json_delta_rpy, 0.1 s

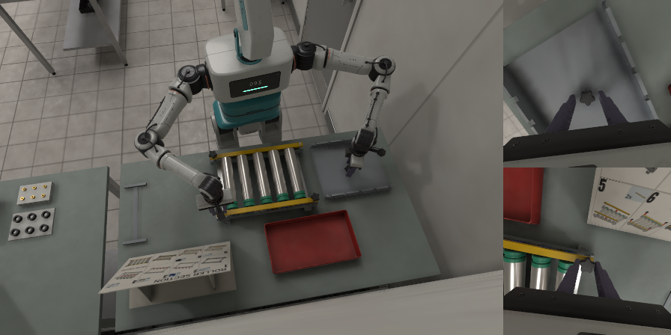R 526 -256 965, -1 0 -100, -4 -100 0, 36. L 457 364 883, 2 5 -100, 90 -44 0, 57. Base. Camera 915 -216 2127, -42 11 -90, 26 96 -1

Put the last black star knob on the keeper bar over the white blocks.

{"right": {"grip": 0.20}, "left": {"position": {"x": -0.4, "y": -0.1, "z": 0.1}, "rotation": {"roll": -0.3, "pitch": 0.2, "yaw": 0.0}}}
